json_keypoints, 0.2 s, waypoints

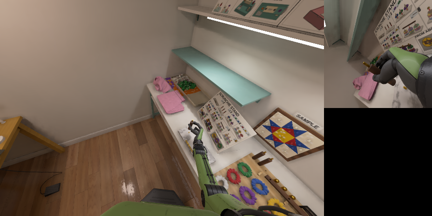R 611 -179 914, 81 59 -4, 59 -81 0, 20, tips 15 29 124, 24 63 125, 6 64 125, -10 41 60. Base. Head 5 48. Camera 129 6 1615, 67 6 -74, 9 -100 0
{"arm": {"points": [513.7, -250.1, 918.8, 598.9, -163.5, 913.8, 622.2, -195.5, 913.6], "thumb": [15.2, 28.9, 124.2], "index": [23.7, 63.1, 125.4], "middle": [6.3, 63.7, 125.1], "ring": [-10.1, 41.5, 60.2]}, "base": [0.0, 0.0, 0.000], "head": [0.086, 0.837]}

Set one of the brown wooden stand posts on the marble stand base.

{"arm": {"points": [510.7, -254.3, 902.9, 600.9, -174.6, 894.7, 615.1, -194.5, 894.4], "thumb": [16.2, 35.8, 122.3], "index": [23.3, 60.2, 124.4], "middle": [6.3, 60.6, 124.1]}, "head": [0.087, 0.840]}
